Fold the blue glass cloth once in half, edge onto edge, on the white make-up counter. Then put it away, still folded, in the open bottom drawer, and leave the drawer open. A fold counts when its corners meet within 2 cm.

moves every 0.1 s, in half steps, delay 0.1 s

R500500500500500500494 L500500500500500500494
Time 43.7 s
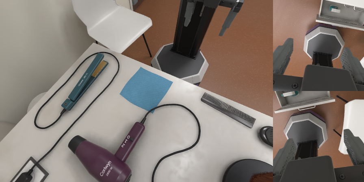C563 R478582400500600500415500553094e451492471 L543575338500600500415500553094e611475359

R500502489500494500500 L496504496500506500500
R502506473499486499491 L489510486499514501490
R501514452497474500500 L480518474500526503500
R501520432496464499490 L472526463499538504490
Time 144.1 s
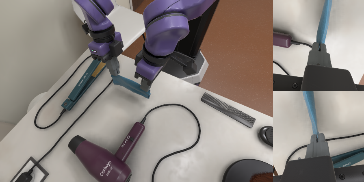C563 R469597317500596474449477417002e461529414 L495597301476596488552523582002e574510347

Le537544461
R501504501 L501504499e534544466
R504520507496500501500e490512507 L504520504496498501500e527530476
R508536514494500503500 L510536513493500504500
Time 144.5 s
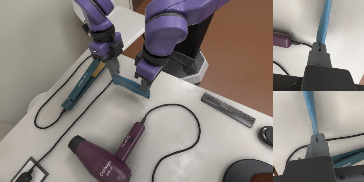C563 R469597317500596474449477417002e461529414 L496597301476596488552523583002e580516341

R514546526490502504500 L515544524490500507500
R518542533487500507500 L519542534487500507500
R524538538486500508500 L524538538486500508500
R526532541484500510500 L526534541486500508500
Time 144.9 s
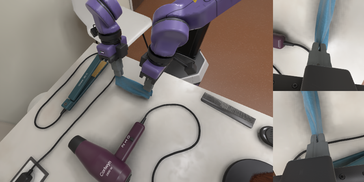C563 R472605322496594467450470419002e456530419 L498605305472594481550531581002e584514339

R528532543484500510500e474492531 L528532543484500510500
R528534543484500510500e477498528 L526532541484500510500
R526534541484500510500 L526532541484500510500
R525532543484500510500 L525532543484500510500e460454545
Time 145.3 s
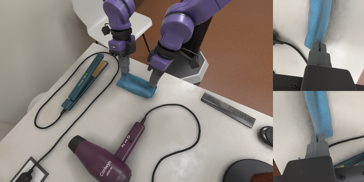C563 R476610328491591460451461422002e453529423 L502610311467591474548540578002e584508342

R528528543484500510500 L529530544484500510500e456458549
R526528544484500510500 L531528546484500510500e471474531
R528526543484500510500 L529526544486500508500e501496501
R524522538486500508500 L524520538487500510500e523514478
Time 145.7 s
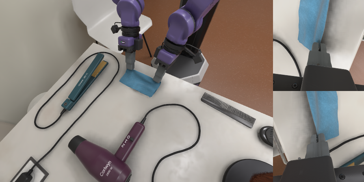C563 R481616336485586450454450427002e450529427 L508616320462586465546550573002e578501349

R517514526 L512512524e524516476
R508506511 Le513510487
hold
hold
